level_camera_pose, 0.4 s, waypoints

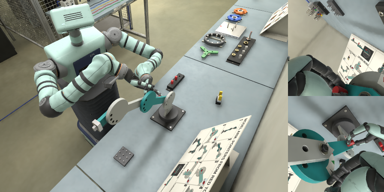R -6 528 513, 89 0 -46, 23 87 44, 3, tips 12 32 104, 18 48 105, 4 47 105. L 35 680 586, 80 2 -59, 59 0 80, 8, tips 13 -28 105, 18 -48 106, 3 -49 105. Base. Camera 831, -5 75 66, 100 6 0
R499632378589500454523587544003t500500500i500500500m500500500 L509670396580502441559500580008t500500500i500500500m500500500 B500500500

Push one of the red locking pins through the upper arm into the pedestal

R487628381589498454529580552003m500499500 L509670396580502441559500580014t500503500i500497500m500496500
